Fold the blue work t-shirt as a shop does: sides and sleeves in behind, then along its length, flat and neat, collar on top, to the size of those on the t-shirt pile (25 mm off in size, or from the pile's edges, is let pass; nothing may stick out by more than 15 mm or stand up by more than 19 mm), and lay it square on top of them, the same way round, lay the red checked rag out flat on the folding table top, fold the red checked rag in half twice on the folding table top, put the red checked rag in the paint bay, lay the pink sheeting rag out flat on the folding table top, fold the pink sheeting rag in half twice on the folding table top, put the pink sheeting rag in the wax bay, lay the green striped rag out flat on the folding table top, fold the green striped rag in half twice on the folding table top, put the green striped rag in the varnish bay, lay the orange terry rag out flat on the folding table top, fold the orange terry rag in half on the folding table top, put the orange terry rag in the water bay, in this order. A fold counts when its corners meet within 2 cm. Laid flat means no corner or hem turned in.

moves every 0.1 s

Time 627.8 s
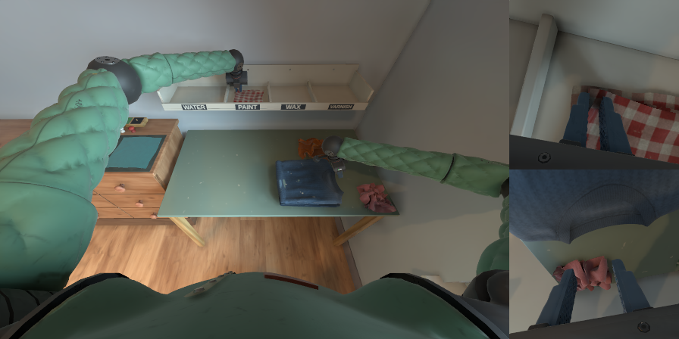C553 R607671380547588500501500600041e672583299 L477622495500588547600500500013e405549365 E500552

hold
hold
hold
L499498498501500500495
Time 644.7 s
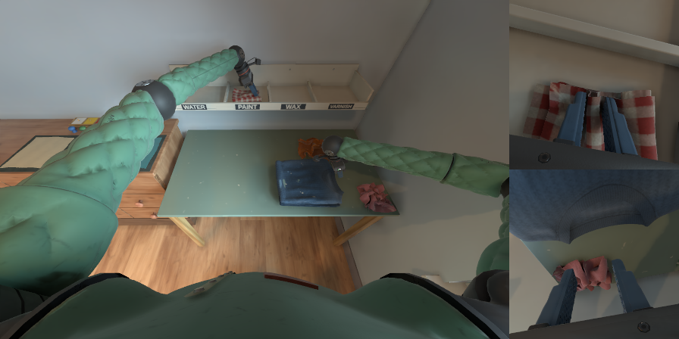C553 R607671380547588500501500600041e672583299 L503623483546589500500500400020e423564367 E500552

hold
hold
hold
L499501498500499500494
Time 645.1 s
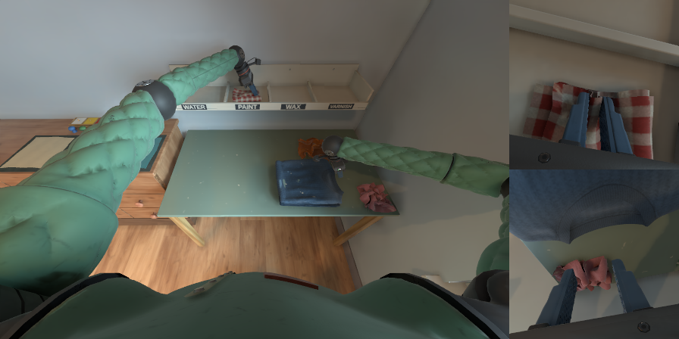C553 R607671380547588500501500600041e672583299 L503623484546589500500500400012e424564367 E500552

hold
hold
hold
L499501498499500500494
hold
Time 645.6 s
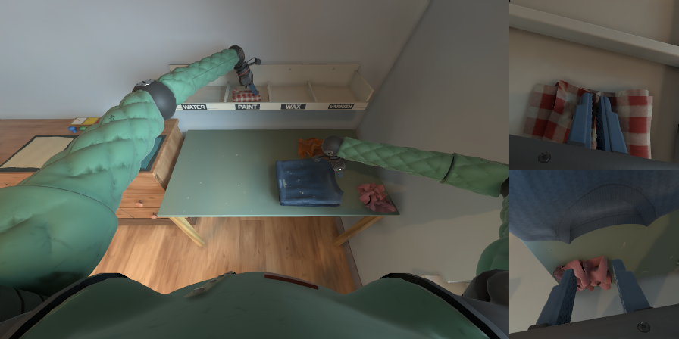C553 R607671380547588500501500600041e672583299 L503622484546589500500500400007e424564367 E500552

hold
L499502498
hold
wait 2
L499499498
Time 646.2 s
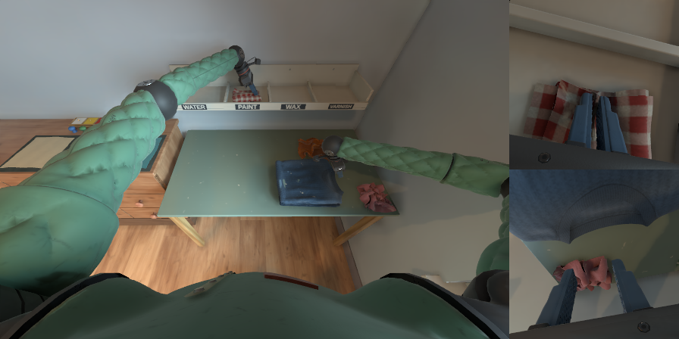C553 R607671380547588500501500600041e672583299 L503622484547589500500500400007e425564367 E500552

L499496498
L499492498
L498488498
L498485497
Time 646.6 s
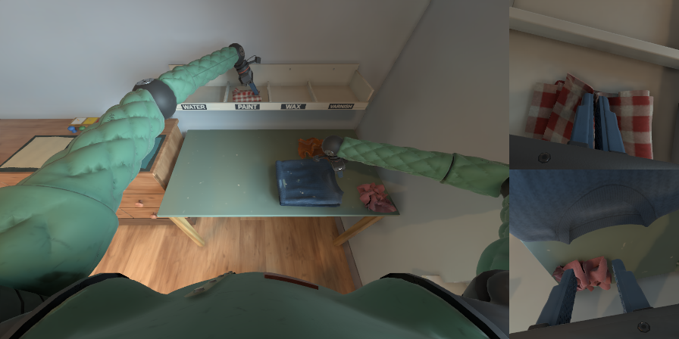C553 R607671380547588500501500600041e672583299 L503620484546589500500499400004e424563367 E500552

L498484497
L498484497
L498486497
L498489498
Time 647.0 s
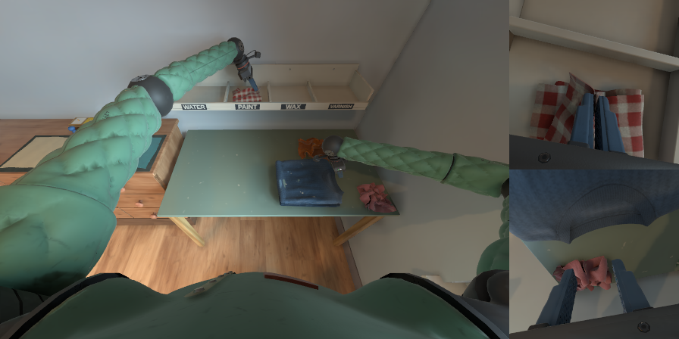C553 R607671380547588500501500600041e672582299 L502614483546589500501500400004e422560367 E500552

L499492498
L499496498
hold
hold
hold
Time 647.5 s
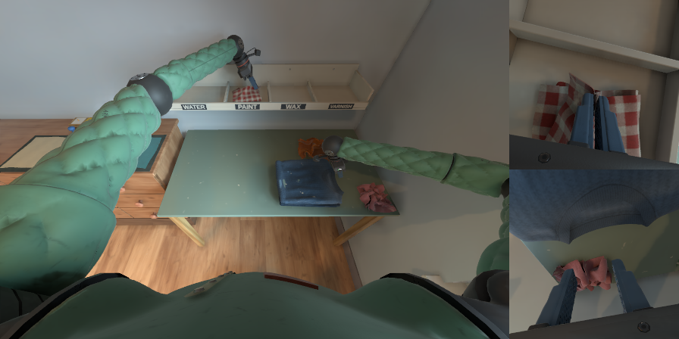C553 R607671380547588500501500600041e672583299 L502613484546589500501499400004e422560367 E500552

L499504498
L499511499
L500513500
L500511500
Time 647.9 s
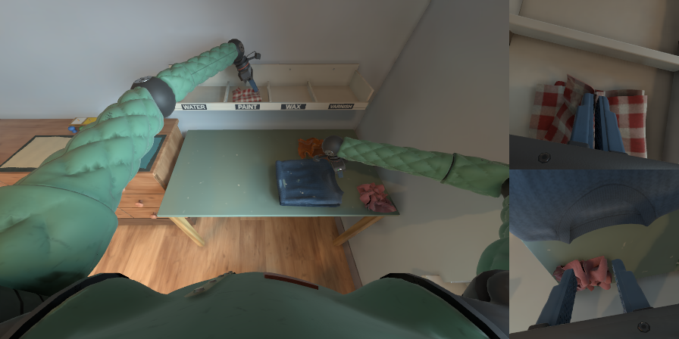C553 R607671380547588500501500600041e672583299 L503617484546589499500499400004e425562367 E500552

L500508498501500500500
L499506497e526501502
L498505497e527501502
L498503497
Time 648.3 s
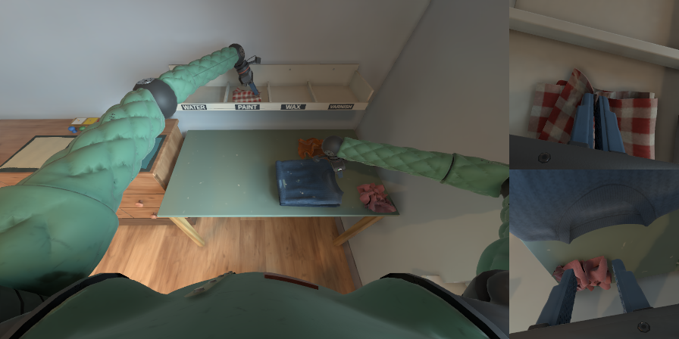C553 R607671380547588500501500600041e672583299 L503621484546589500500500400004e425563367 E500552

L499504496
L499502497500500500508
hold
hold
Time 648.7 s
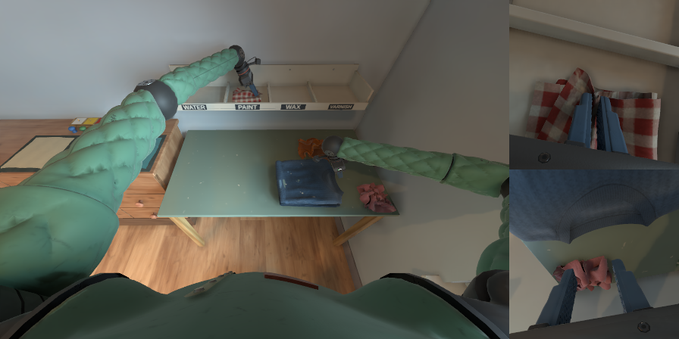C553 R607671380547588500501500600041e672583299 L503623484546589500500500400012e425564367 E500552

L499501497
L499501496500500500507
hold
L499500497500500500507
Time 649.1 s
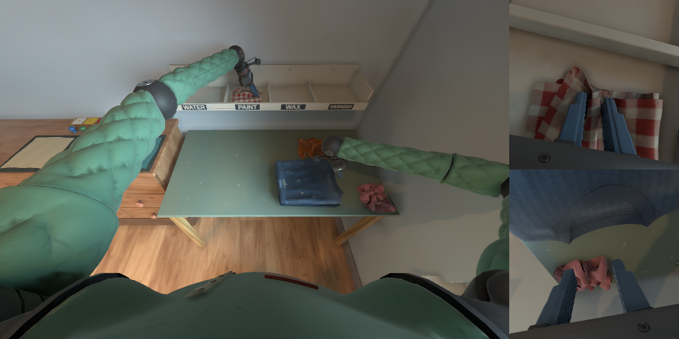C553 R607671380547588500501500600041e672583299 L503623484546589500500500400019e424564367 E500552

hold
L499500497500500500508
hold
L499500497500500500507
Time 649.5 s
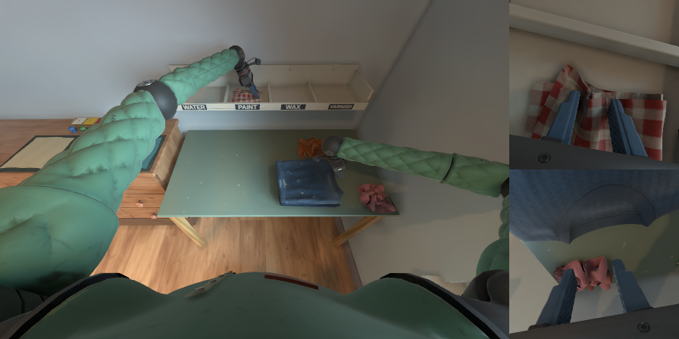C553 R607671380547588500501500600041e672583299 L503623484546589500500500400033e424564367 E500552

hold
L499500497500500500507
hold
L499500498500500500508
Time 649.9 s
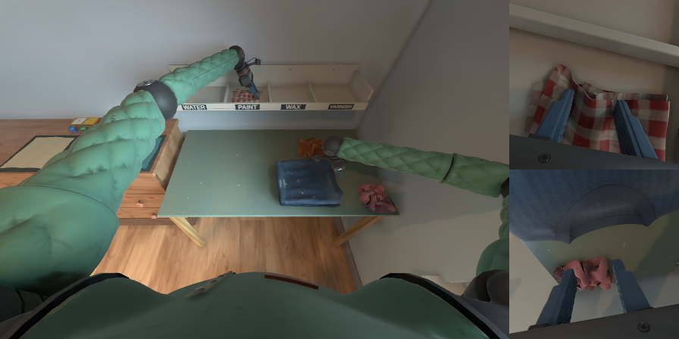C553 R607671380547588500501500600041e672583299 L503623484546589500500500400046e424564367 E500552

hold
L499500497500500500507
hold
hold
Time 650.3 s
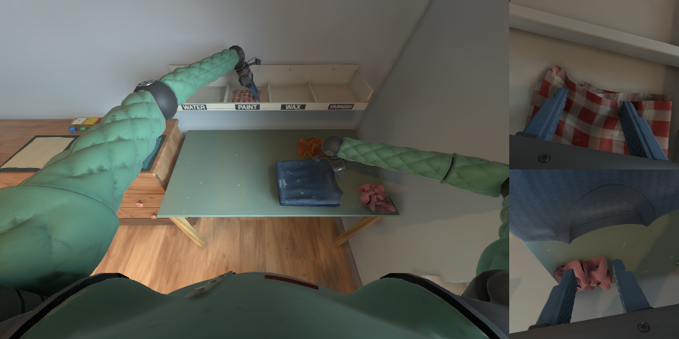C553 R607671380547588500501500600041e672583299 L503623484546589500500500400060e425564367 E500552

hold
L499498497
L499495497500500500503
L498492497
L497489498501499500500
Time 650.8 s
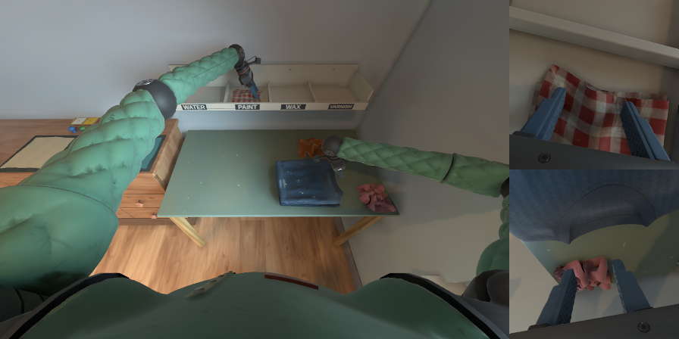C553 R607671380547588500501500600041e671583299 L503621483546589500500500400063e424563367 E500552

L497487498501497500500
L497488498500495500500
L498488500500491500500
L498489502500487500503
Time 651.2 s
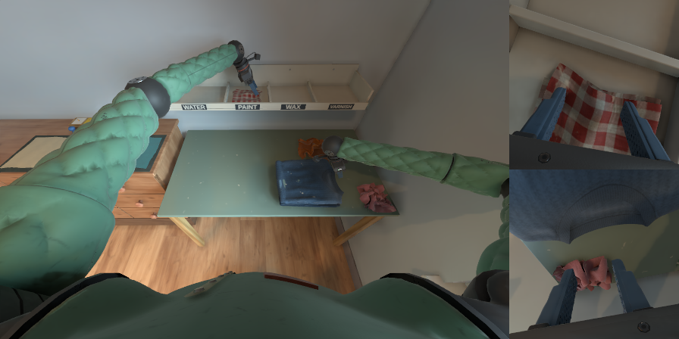C553 R607671380547588500501500600041e672583299 L502617484546589505511500401063e420562367 E500552

L497489502500484500500
L497489502500484499497e505496501
L497489503501484499500e507494503
L496489504501485500493
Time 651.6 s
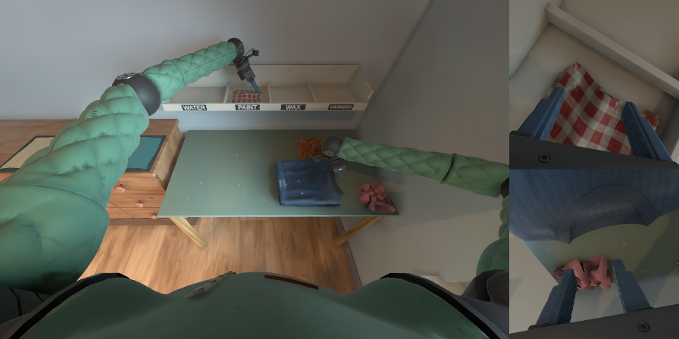C553 R607672380547588500501500600041e672583299 L501614486544589516535500406066e414559366 E500552

L496490505500484500500
L497490506500484500492
L496489506500485500500
L496490506500485500500
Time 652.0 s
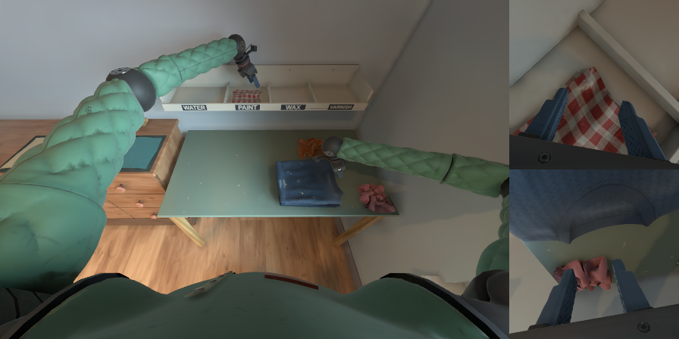C553 R607672380547588500501500600041e672583299 L500610489538589526556500417058e412555366 E500552

L495491507500484500500
L495491507501484500500
L496492505501488500500e519496504
L496495503500491500503e520497504
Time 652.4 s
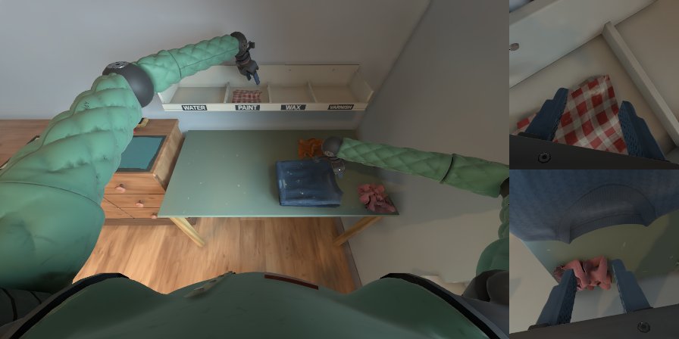C553 R607672380547588500501500600041e672583299 L499608493532589533572500430058e412552366 E500552

L498496501
hold
L499497499500500500495
hold
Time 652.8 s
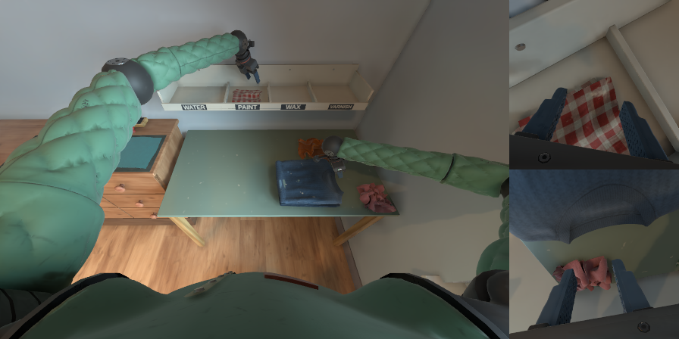C553 R607671380547588500501500600041e672583299 L499607493531589534574500432061e412550366 E500552

hold
L499498498501500500505
hold
hold
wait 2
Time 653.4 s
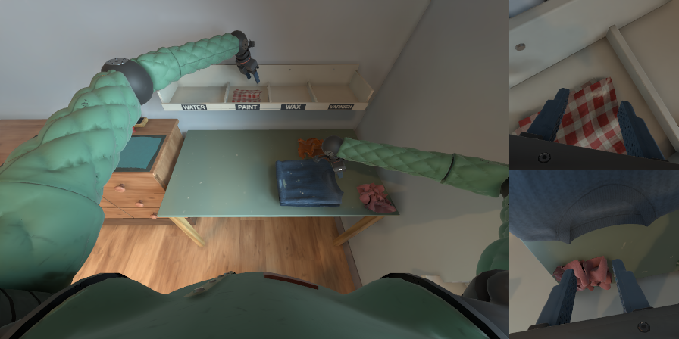C553 R607671380547588500501500600041e672583299 L499607493531589535574501432056e412550366 E500552

L498505498
L498512498
L498519499
L499523499
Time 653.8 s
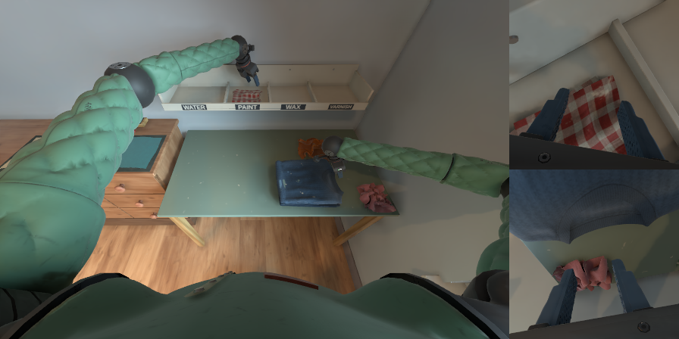C553 R607671380547588500501500600041e672583299 L499612494531589534574500432056e413553366 E500552

L499522499
L499516499500500500500
L499512498
L499509498
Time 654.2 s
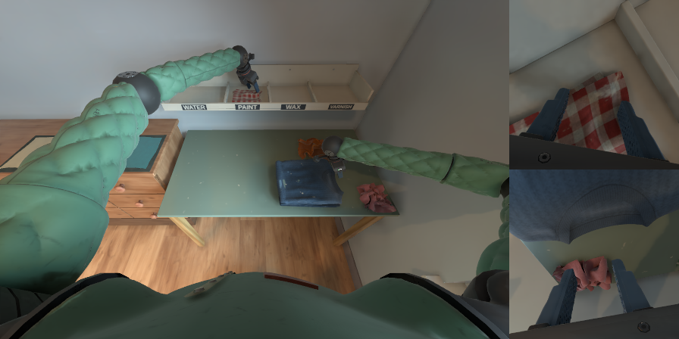C553 R607671380547588500501500600041e672583299 L499621494531589534573500432056e414558366 E500552

L498505498
L498503498
L498502499e520506502
Le520505502
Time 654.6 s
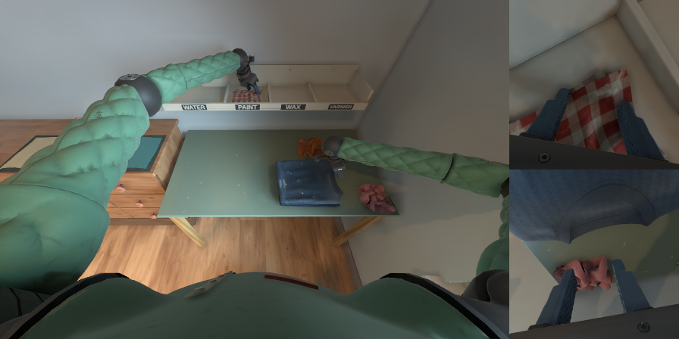C553 R607671380547588500501500600041e672583299 L499623494531589534574500432056e414559366 E500552

hold
hold
hold
L498501499500500500494
hold
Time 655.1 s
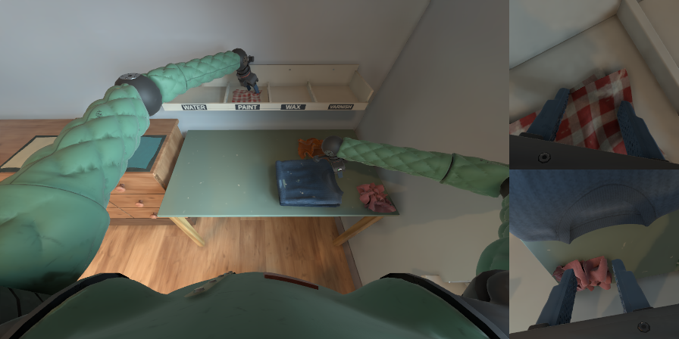C553 R607671380547588500501500600041e671583299 L499623494532589534574499432056e415559366 E500552

hold
hold
hold
hold
L498501499501500501495
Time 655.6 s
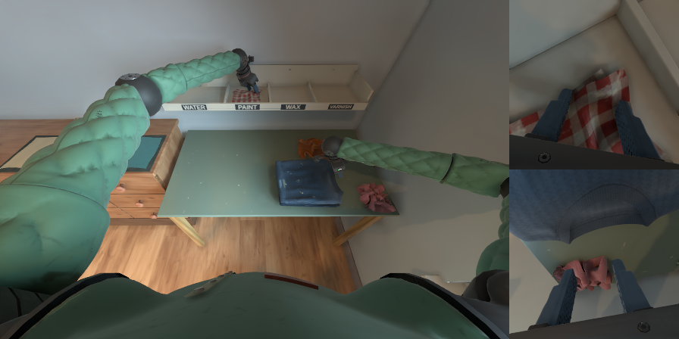C553 R607671380547588500501500600041e671583299 L499623494532588534574499432051e415559366 E500552

hold
L498502498
hold
L498502499500500501493
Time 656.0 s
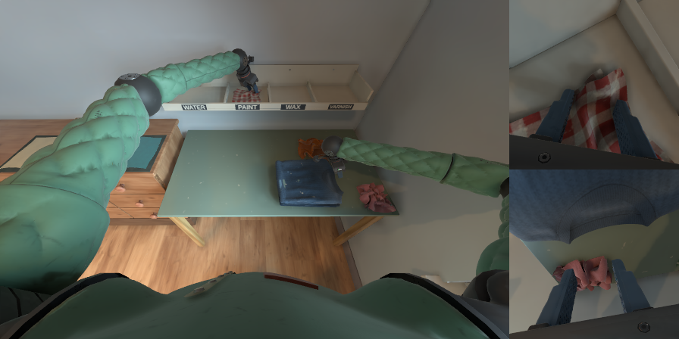C553 R607671380547588500501500600041e671583299 L499623494532588534574500432046e414559366 E500552

hold
L498501499
hold
L498502499501500501494
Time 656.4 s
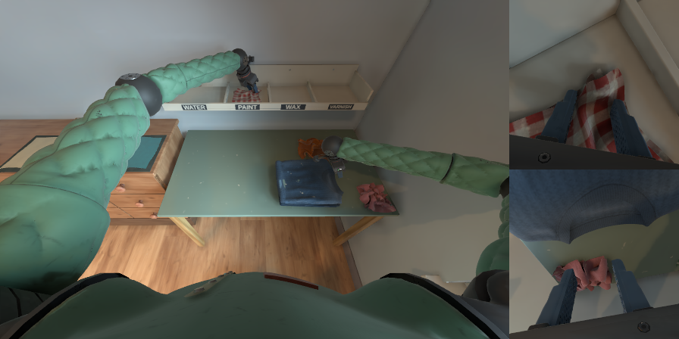C553 R607671380547588500501500600041e671583299 L499623494532589534573499432039e415559366 E500552

hold
hold
hold
L498502499500500500493
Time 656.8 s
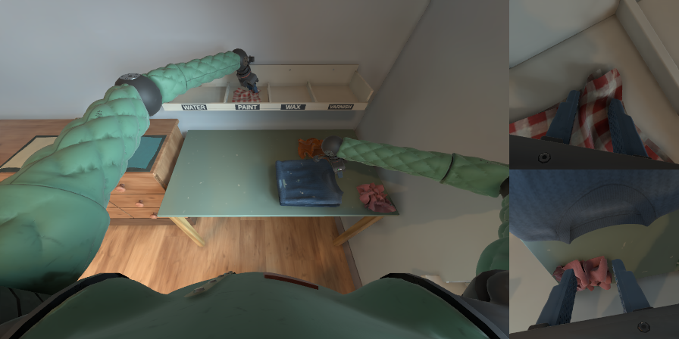C553 R607671380547588500501500600041e671583300 L499623494532588534573500432028e415559366 E500552

hold
hold
hold
L498501499501500501493
hold
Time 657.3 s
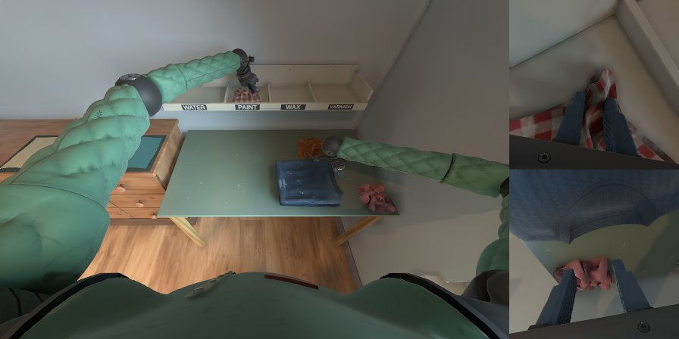C553 R607671380547588500501500600041e671583300 L499623494532588534573500432021e414559366 E500552

L497502499
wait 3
L498502499500500501507
L498501499
hold
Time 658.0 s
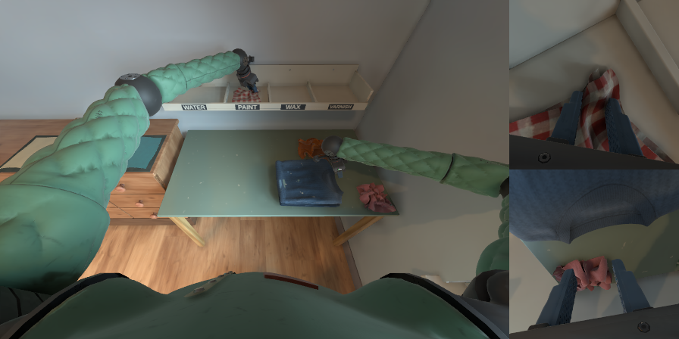C553 R607671380547588500501500600041e671583299 L499623494532588534573500432028e414559366 E500552

hold
L498501499500500500506
hold
L498501498500500501506
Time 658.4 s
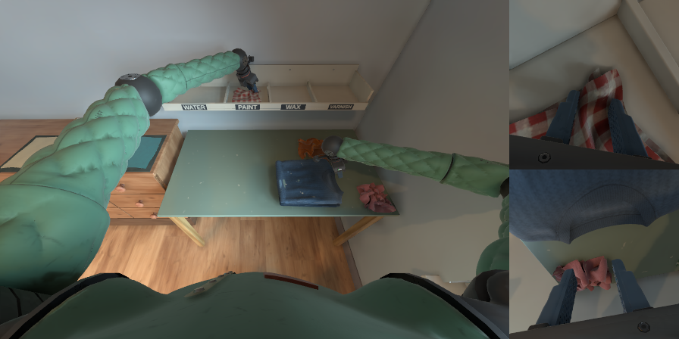C553 R607671380547588500501500600041e672583299 L499623494532588534573499432034e415559366 E500552

hold
L499501498500500500506
hold
L499501498500500501507
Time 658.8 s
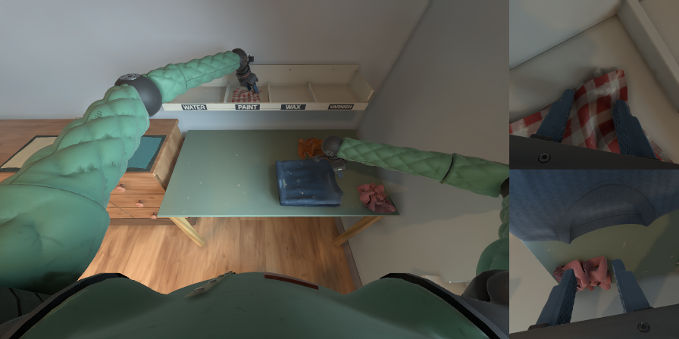C553 R607671380547588500501500600041e672583299 L498623494532588534573499432045e414559366 E500552

hold
L499501499501500500506
hold
hold
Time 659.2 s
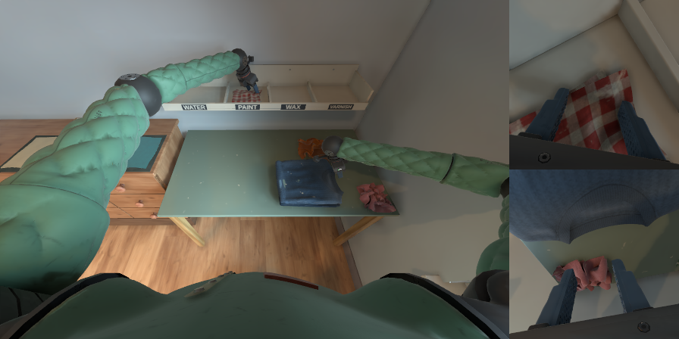C553 R607671380547588500501500600041e672583299 L498623494532588534573500432057e414559366 E500552

hold
L499498498
L499495497500500501497
L498489497
L497484497
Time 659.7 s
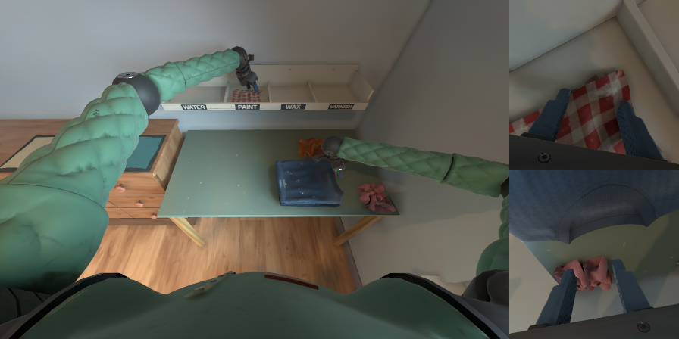C553 R607671380547588500501500600041e672583299 L498620493531589534573500432054e414558366 E500552

L496484497500498500500
L496488497500495500497e514495503
L494490499500490500507
L491490500500485500496
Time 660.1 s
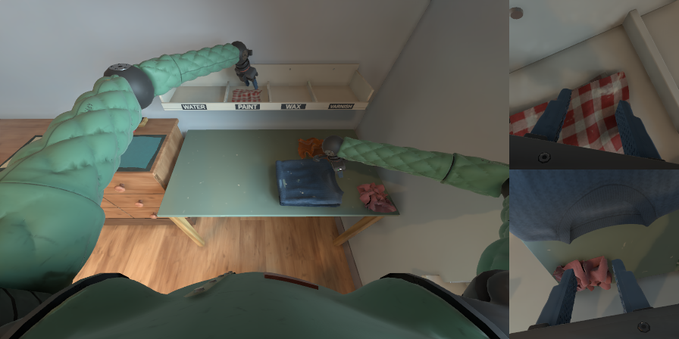C553 R607671380547588500501500600041e672583299 L496615494527589537581500441051e412553366 E500552

L488492500500483500500
L485493500500484500493
L483492500501484500500
L481493499501483500497
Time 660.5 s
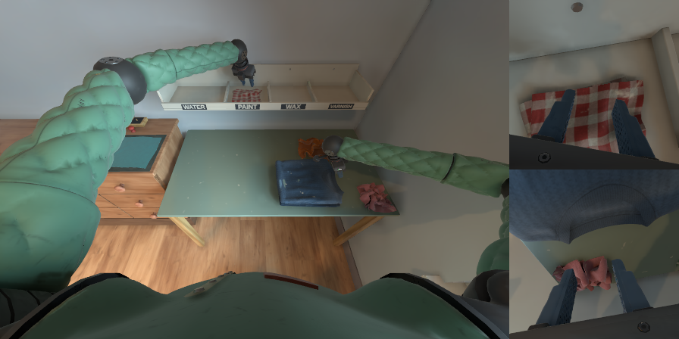C553 R607671380547588500501500600041e672583299 L490613494517588544593501463040e408549365 E500552

L479494499500483500500
L476494499500483500496e508496502
L474495499500483500500
L473496499500483500500
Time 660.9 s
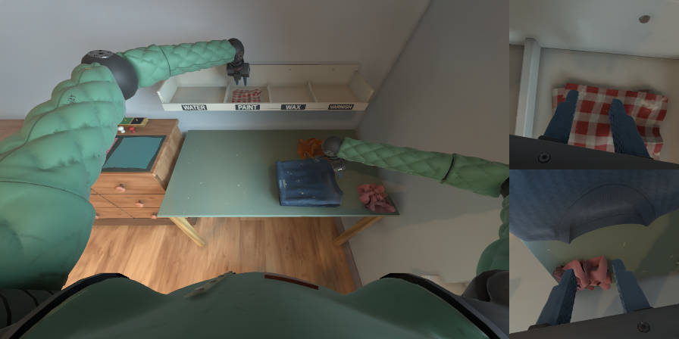C553 R607671380547588500501500600041e672583299 L480612495505588546599500488036e404545365 E500552

L477499500500487500500
L482498501500490500500
L490498500
L496498498500498500503
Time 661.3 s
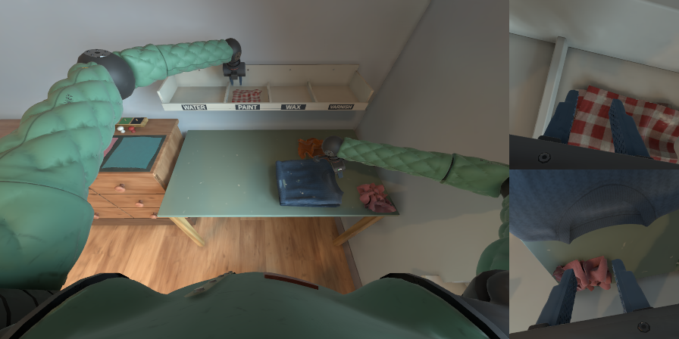C553 R607671380547588500501500600041e672583299 L474612495500588547600500500036e403545364 E500552

L499498498
hold
L499498498500500500496
hold
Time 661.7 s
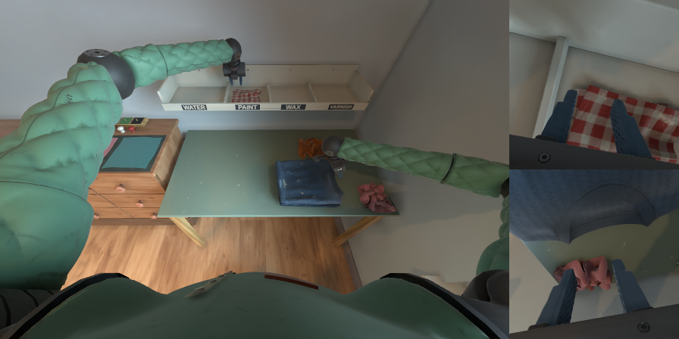C553 R607671380547588500501500600041e672583299 L474612495499589547600500501038e403544364 E500552

hold
hold
L499501499
L499503500
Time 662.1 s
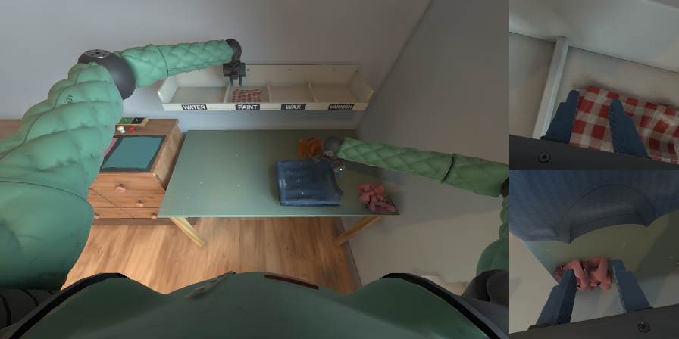C553 R607671380547588500501500600041e672583299 L474613495499589546600500501034e403545364 E500552

L499506501
L500509501500501500505
L500510500
L499509501500500500503e520513504
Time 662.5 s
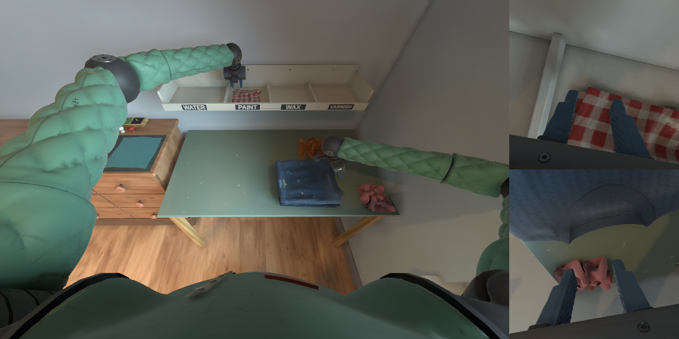C553 R607671380547588500501500600041e672583299 L475617496500589546600500500039e404548364 E500552

L500509501e521513504
L501509501e521513503
L500508500e520514504
L499505499e518512503
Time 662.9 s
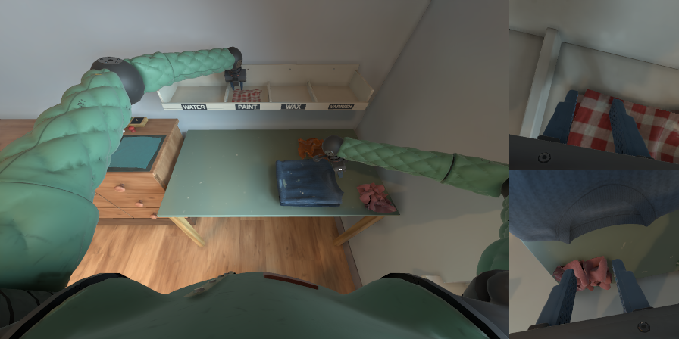C553 R607671380547588500501500600041e672582299 L475621497500589546600500500037e407548365 E500552

Le517509503
L498497499
L498499498500501500500
hold
